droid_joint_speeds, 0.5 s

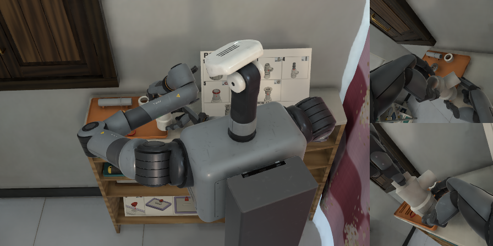R joints 23 32 -56 80 -105 -7 -135, 547 73 61, 18 94 -30, 98 -18 0, 51, tips 16 12 124, 27 80 125, 6 79 125, -14 42 57. L joints 56 40 -67 113 33 -109 113, 549 84 166, -1 2 -100, -77 -63 0, 36, tips 17 -19 124, 26 -72 125, 6 -71 125, -13 -40 67. Torso joints 736. Base. Camera -551 308 1325, 63 -18 -75, -33 -94 -6

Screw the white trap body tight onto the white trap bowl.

[-0.01, -0.01, 0.00, 0.00, 0.00, 0.00, -0.01, 0.62, 0.000, 0.000, 0.000, 0.000, 0.000, 0.000, 0.000, 0.000, 0.000, 0.000, 0.000, 0.000, -0.02, 0.20, -0.05, 0.15, -0.05, 0.34, -0.36, 0.82, 0.007, -0.067, -0.025, -0.003, 0.031, -0.010, 0.000, 0.030, -0.015, 0.000, 0.000, -0.006, 0.002, 0.000, 0.000, 0.000]
